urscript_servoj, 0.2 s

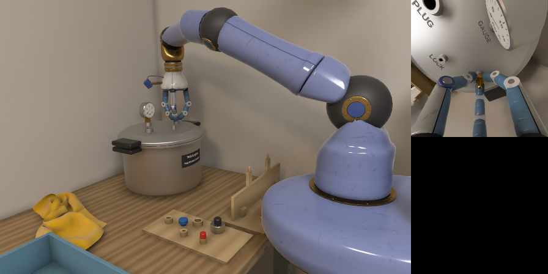R joints 9 59 -54 52 44 85 24, 583 -303 215, -1 0 -100, 28 -96 0, 12, tips 0 -13 146, 12 9 146, -11 8 146. Torso joints 593. Base. Camera 127 661 413, 33 -91 -25, -94 -34 -3
servoj([0.1514, 1.0324, -0.9510, 0.9157, 0.7749, 1.4922, 0.4266])
rq_move(234)
set_thumb([0.000, -0.013, 0.146])
set_index([0.012, 0.009, 0.146])
set_middle([-0.011, 0.008, 0.146])
set_torso([0.593])
set_base([0.000, 0.000, 0.0000])

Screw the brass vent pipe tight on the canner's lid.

servoj([0.1150, 1.0571, -1.0479, 0.9394, 0.8562, 1.5063, 0.9146])
rq_move(255)
set_thumb([0.000, 0.001, 0.138])
set_index([-0.007, -0.003, 0.134])
set_middle([0.005, -0.004, 0.134])
